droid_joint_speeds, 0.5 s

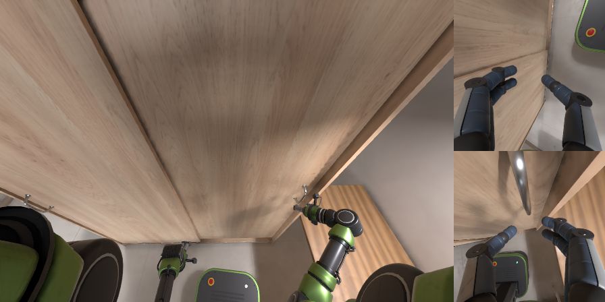R joints 37 -8 109 52 -99 50, 468 -345 1048, 56 0 -83, 0 -100 0, 40, tips 0 -29 146, 12 28 147, -12 28 147. L joints 12 -31 93 -2 -72 -11, 253 245 822, 50 0 -87, -87 0 -50, 40, tips 0 29 146, 12 -28 147, -12 -28 147. Torso joints 844. Base. Head 6 49. Camera 109 7 1847, 66 7 -75, 10 -99 0

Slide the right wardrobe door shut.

[0.24, -0.37, 0.18, -0.03, -0.06, -0.31, 0.46, 0.000, -0.016, 0.000, 0.000, 0.017, 0.000, 0.000, 0.016, 0.000, 0.00, 0.00, 0.00, 0.00, 0.00, 0.00, 0.69, 0.000, 0.000, 0.000, 0.000, 0.000, 0.000, 0.000, 0.000, 0.000, 0.000, 0.000, 0.000, 0.000, 0.00, 0.00]
